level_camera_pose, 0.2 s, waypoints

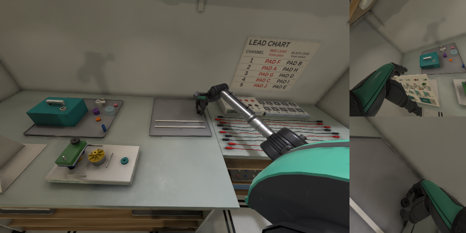R 179 466 635, 0 100 0, -28 0 96, 24, tips 15 20 124, 15 74 125, 6 43 74, -10 41 65, -21 39 59. L -518 57 228, 0 100 0, 51 0 -86, 96, tips 15 12 123, 21 -106 124, 4 -106 125, -13 -107 122, -28 -104 102. Base. Head -31 33. Camera 1308, 4 63 77, 100 -6 0
R545616409500600500472500596024t500500500i500500500m500500500r500500500l500500500 L370514307500600500551500414096t500500500i500500500m500500500r500500500l500500500 B500500500 E500500

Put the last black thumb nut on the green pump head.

R545618409500600500473500596024m501500500
